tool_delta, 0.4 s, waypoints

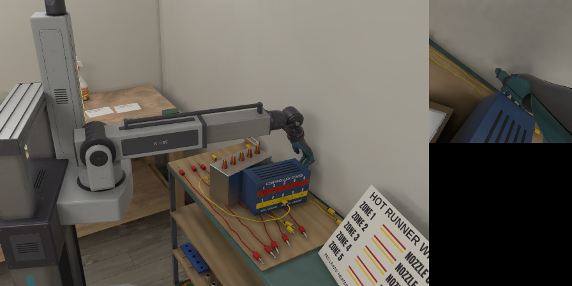R 326 896 1453, -28 95 -14, 85 31 43, 0, tips 64 96 80, 23 89 110, 5 93 116, -14 87 111, -30 71 96. Base. Camera 1884, 1 48 88, 100 -1 0

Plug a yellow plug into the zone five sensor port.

R501492504t500500499i500500500m500500500r500500500l497506500 B500500500
